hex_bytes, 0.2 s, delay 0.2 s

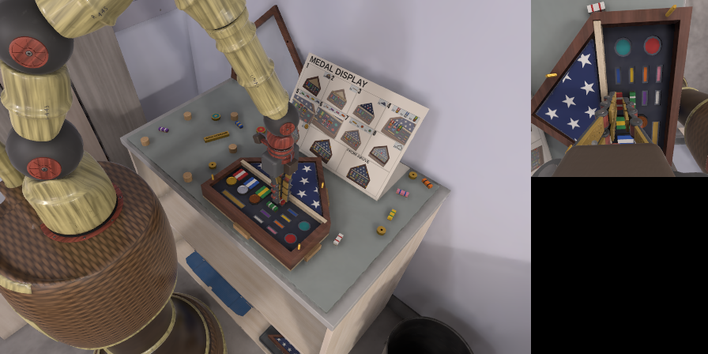R 35 825 678, 1 100 0, -70 1 -71, 11. Base. Camera 909, 0 74 67, 100 0 0

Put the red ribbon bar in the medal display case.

8007FC81C800800800F15800800800
